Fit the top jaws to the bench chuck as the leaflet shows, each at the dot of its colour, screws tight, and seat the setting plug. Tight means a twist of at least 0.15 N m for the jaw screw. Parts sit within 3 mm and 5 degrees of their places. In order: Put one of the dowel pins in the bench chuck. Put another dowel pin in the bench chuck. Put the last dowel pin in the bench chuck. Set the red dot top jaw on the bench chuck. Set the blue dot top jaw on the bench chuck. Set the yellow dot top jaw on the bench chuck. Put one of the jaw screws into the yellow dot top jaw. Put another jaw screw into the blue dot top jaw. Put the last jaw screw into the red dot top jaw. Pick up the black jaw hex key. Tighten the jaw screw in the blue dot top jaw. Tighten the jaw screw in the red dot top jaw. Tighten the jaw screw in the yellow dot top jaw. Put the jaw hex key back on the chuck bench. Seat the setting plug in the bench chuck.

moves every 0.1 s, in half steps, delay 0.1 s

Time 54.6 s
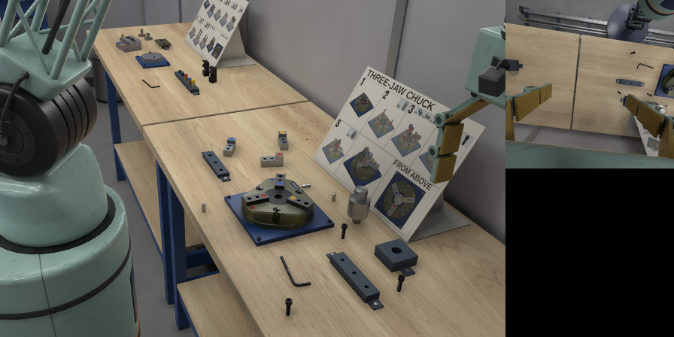C530 R583599393500600500460500592176e495437411

hold
B500502500
B500507500
B500514500
B500521500
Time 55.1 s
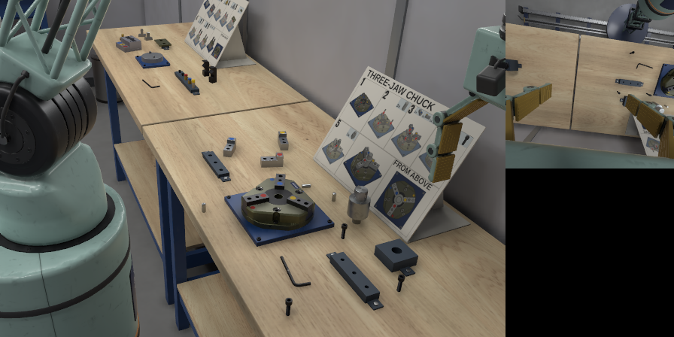C530 R582599396500600500460500592176e494437413

B500528500
B500535499
B500541499
B500547499
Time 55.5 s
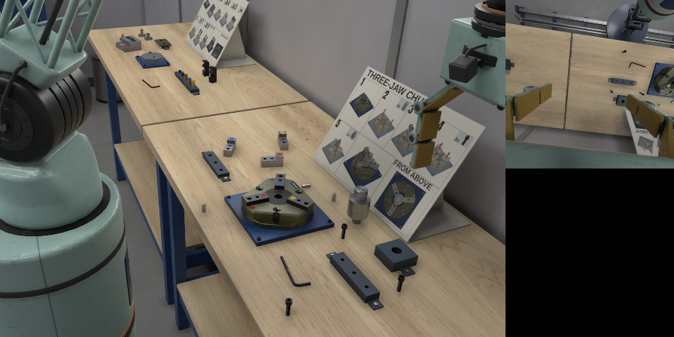C530 R577599408500600500460500592176e489437426

B500552500
B500557499
B500561499
B499565499
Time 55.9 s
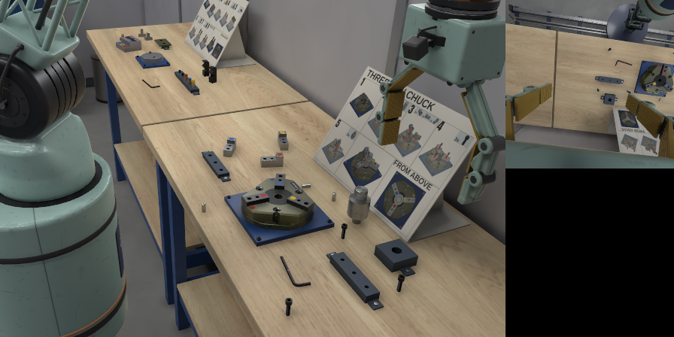C530 R567599429500600500460500592176e480437447

B499567499
B500569499
B500571499
B499572499
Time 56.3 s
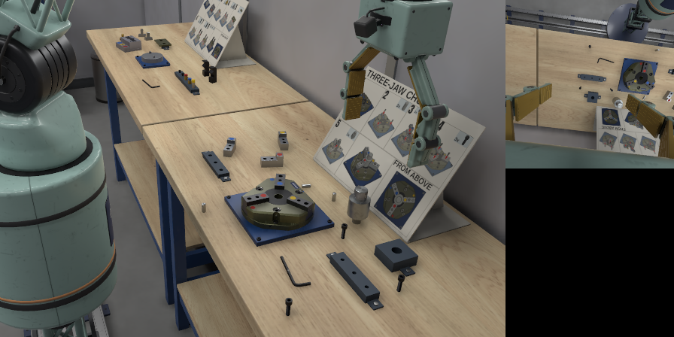C530 R556599454500600500460500592176e468437473

B499572499
B500571499
B500569499
B499567500
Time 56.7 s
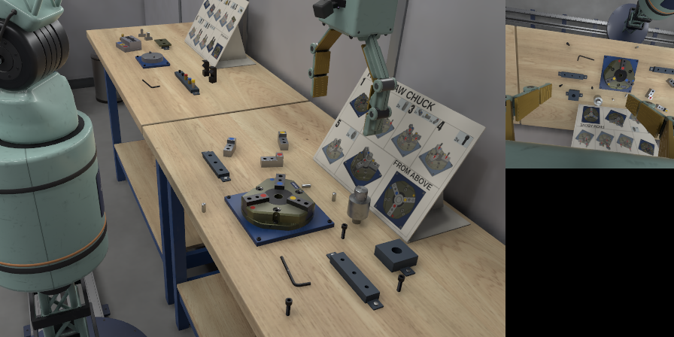C530 R544599481500600500461500592176e456437500

B499564500
B500560499
B500556499
B499551499
